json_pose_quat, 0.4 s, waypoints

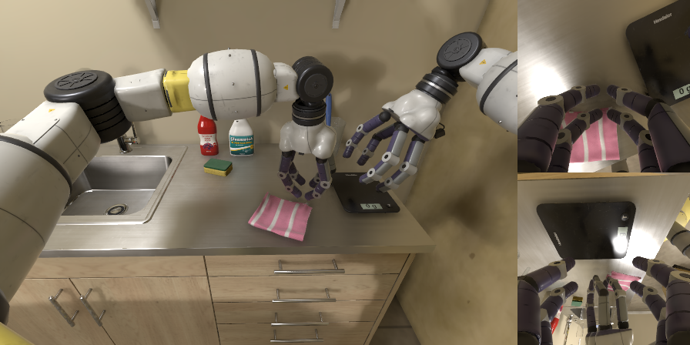R 841 -34 1036, -18 44 -88, -93 -37 0, 120, tips 30 -72 235, 29 73 235, -29 72 235, -29 -72 235. L 790 126 959, 15 -3 -99, -5 -100 3, 12, tips 29 18 235, 29 -20 235, -29 -14 235, -29 20 235. Camera 155 33 1408, 78 31 -54, 37 -93 0
{"right": {"position": [0.841, -0.034, 1.036], "rotation": [0.138, -0.803, 0.543, 0.202], "gripper": 0.120, "thumb": [0.030, -0.072, 0.235], "index": [0.029, 0.073, 0.235], "middle": [-0.029, 0.072, 0.235], "ring": [-0.029, -0.072, 0.235]}, "left": {"position": [0.790, 0.126, 0.959], "rotation": [0.016, 0.997, -0.026, 0.075], "gripper": 0.012, "thumb": [0.029, 0.018, 0.235], "index": [0.029, -0.020, 0.235], "middle": [-0.029, -0.014, 0.235], "ring": [-0.029, 0.020, 0.235]}}

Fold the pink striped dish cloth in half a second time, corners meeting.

{"right": {"index": [0.029, 0.074, 0.234], "middle": [-0.029, 0.073, 0.235], "ring": [-0.029, -0.073, 0.235]}, "left": {"position": [0.790, 0.126, 0.957], "gripper": 0.000, "thumb": [0.029, 0.009, 0.235], "index": [0.029, -0.012, 0.235], "middle": [-0.029, -0.010, 0.235], "ring": [-0.029, 0.012, 0.235]}}
